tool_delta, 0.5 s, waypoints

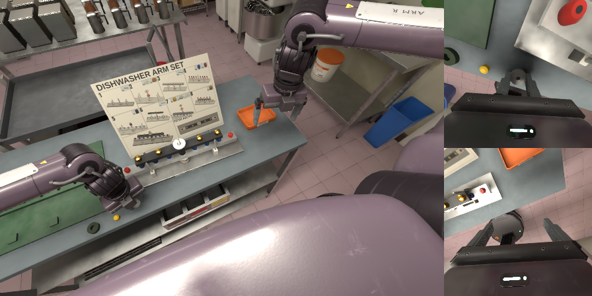R 165 455 393, 0 100 -1, 99 0 14, 110. L -298 658 189, 0 100 1, 75 0 67, 31. Base. Camera 1477, 0 85 53, 100 0 0

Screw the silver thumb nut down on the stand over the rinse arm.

R500500500 L502529430501500461470 B500500500
